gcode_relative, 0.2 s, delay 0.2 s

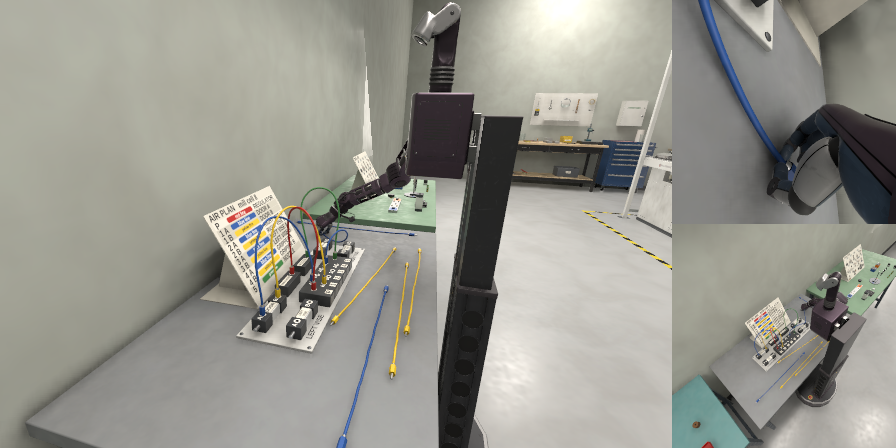R 514 -339 -1, 33 -24 -91, 60 80 0, 0, tips 14 28 90, 16 43 91, 5 37 54, -8 33 49, -18 33 44. Base. Camera 27 1043 541, 27 -91 -31, -95 -30 2

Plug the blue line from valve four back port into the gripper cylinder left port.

G91 G1 X0.4 Y0.1 Z11.9 A0.5 B0.3 C-0.5 S0.0
M100 (thumb) 1.7 10.6 -7.0
M100 (index) 2.0 -8.0 -7.8
